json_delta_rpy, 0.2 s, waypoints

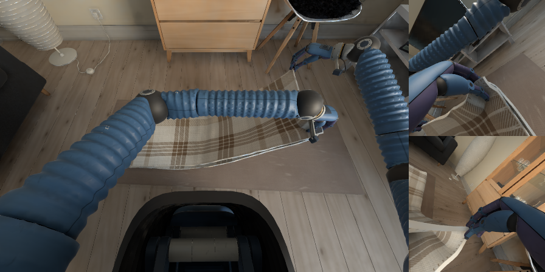R 892 -462 467, 25 32 -91, 54 74 40, 3, tips 15 25 145, 24 45 144, 5 41 140, -11 42 138. L 551 -460 449, 4 -25 -97, -17 95 -26, 9, tips 17 -28 145, 24 -54 141, 10 -50 146, -11 -46 139. Camera 279 -6 980, 41 0 -91, -1 -100 0

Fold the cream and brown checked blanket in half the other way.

{"right": {"position": {"x": -6.8, "y": -15.0, "z": 59.8}, "rotation": {"roll": 2.6, "pitch": -1.7, "yaw": 0.9}, "grip": 0.00, "thumb": {"thumb_x": 0.0, "thumb_y": 9.7, "thumb_z": 0.0}, "index": {"index_x": -3.2, "index_y": -9.4, "index_z": -4.6}, "middle": {"middle_x": 0.0, "middle_y": -0.5, "middle_z": 0.0}, "ring": {"ring_x": 0.0, "ring_y": -0.1, "ring_z": 0.0}}, "left": {"position": {"x": -5.7, "y": -15.6, "z": 56.3}, "rotation": {"roll": -4.4, "pitch": -0.7, "yaw": 0.0}, "grip": 0.00, "thumb": {"thumb_x": 0.2, "thumb_y": -37.4, "thumb_z": -6.2}, "index": {"index_x": -4.1, "index_y": 16.0, "index_z": -7.0}, "middle": {"middle_x": -5.0, "middle_y": 19.1, "middle_z": -10.1}, "ring": {"ring_x": 0.2, "ring_y": 2.2, "ring_z": -0.9}}}
